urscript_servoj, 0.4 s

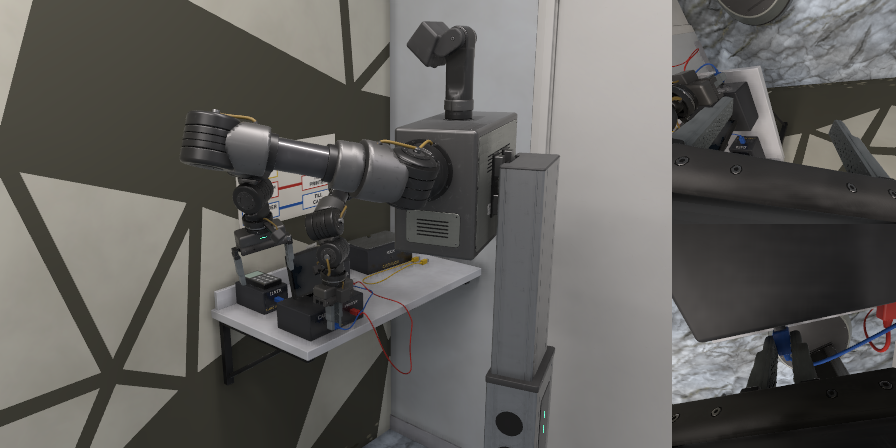R joints 77 -2 -116 97 -67 -17 24, 391 -18 46, 2 -1 -100, -28 -96 0, 16. L joints 110 42 -118 126 -56 3 134, 444 214 266, 5 -24 -97, 63 76 -15, 110. Torso joints 893. Base. Camera -385 1411 784, 45 -85 -27, -89 -46 -3
servoj([1.3382, -0.0267, -2.0257, 1.6891, -1.1641, -0.3000, 0.4238]) # right
rq_move(218) # right
servoj([1.9268, 0.7272, -2.0535, 2.2025, -0.9796, 0.0583, 2.3382]) # left
rq_move(0) # left
set_torso([0.893])
set_base([0.000, 0.000, 0.0000])

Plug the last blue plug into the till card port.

servoj([1.3371, -0.0251, -2.0244, 1.6887, -1.1645, -0.3007, 0.4302]) # right
rq_move(255) # right
set_base([0.000, 0.000, 0.0001])
